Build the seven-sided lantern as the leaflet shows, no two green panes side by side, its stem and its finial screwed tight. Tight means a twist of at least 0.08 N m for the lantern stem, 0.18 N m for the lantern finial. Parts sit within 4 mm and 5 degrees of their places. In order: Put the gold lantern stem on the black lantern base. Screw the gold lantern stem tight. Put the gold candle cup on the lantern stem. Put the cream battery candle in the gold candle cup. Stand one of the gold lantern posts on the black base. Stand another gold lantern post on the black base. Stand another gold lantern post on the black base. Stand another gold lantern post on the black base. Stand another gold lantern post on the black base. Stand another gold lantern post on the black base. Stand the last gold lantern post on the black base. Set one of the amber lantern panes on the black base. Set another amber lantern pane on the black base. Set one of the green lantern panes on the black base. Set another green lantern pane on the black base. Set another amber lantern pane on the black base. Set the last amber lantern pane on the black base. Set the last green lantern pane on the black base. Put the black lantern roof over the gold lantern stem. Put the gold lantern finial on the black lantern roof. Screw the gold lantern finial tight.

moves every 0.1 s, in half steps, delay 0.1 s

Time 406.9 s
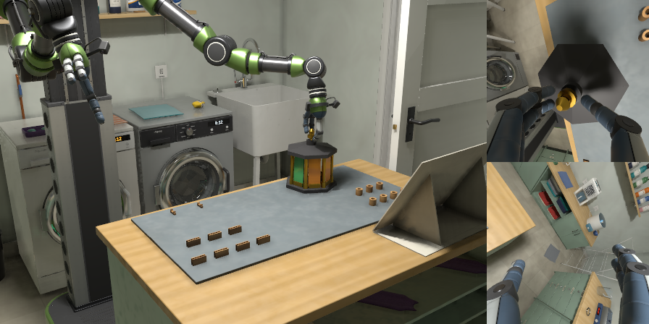C519 R417555521540559430494426433126t500425646i512574647m488574647e354549615 L560628700485594530542533416038t500528645i512473647m488473647e479554722

L501498504497404499500
L499498503499446498500
hold
hold
hold
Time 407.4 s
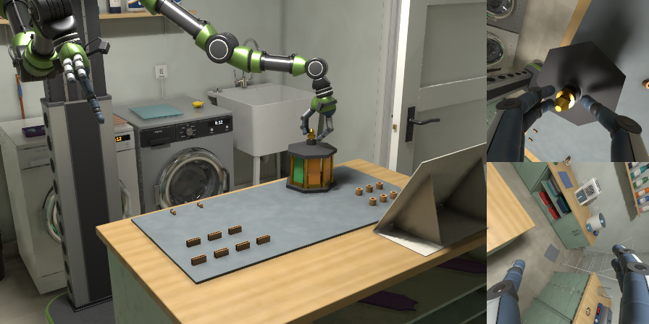C519 R417555522540559430494426433126t500425646i512574647m488574647e353549615 L561628700473595518579532448038t500528645i512473647m488473647e479553722

hold
L496494501t500495500i500505500m500505500
L496492499
Lt500495500i500505500m500505500
Lt500495500i500505500m500505500
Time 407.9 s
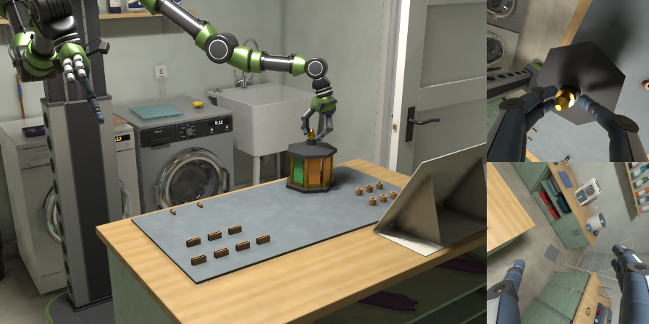C519 R417555522540559430494426433126t500425646i512574647m488574647e354549615 L561627700473595518579532448029t500524645i512477647m488478647e479553722

Lt500495500i500505500m500505500
Lt500495500i500505500m500505500
Lt500495500i500505500m500505500
Lt500495500i500505500m500505500
Lt500501500i500501500m500506500
Li500500499m500506499
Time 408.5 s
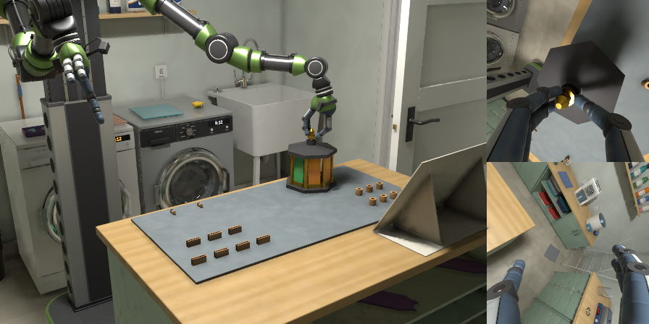C519 R417555522540559430494426433126t500425646i512574647m488574647e354549615 L561627700473595518579533448019t500520646i512483647m488484648e479553722

Lt500500499m500507499
Lm500508499
hold
L496500501500504500500t500499500m500508499
L496500499499524498500m500509498
L493500498499550498500m500509498
L490502495499588498500t500498499m500505498
L488502495500618500500t500493498i500504499m500508497
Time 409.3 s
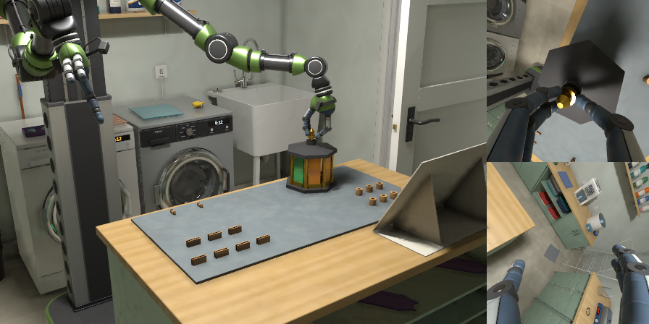C519 R416555521540559430494426433126t500425646i512574647m488574647e354549615 L560627699478595524565533432018t500520646i512482646m488487648e479554722

L486502496500640500500t500488496i500508498m500511496
L486502496500650500500t500486495i500510497m500513495
L485500499498652501500
L484500501498654501500m500514494
L484500503498652501500
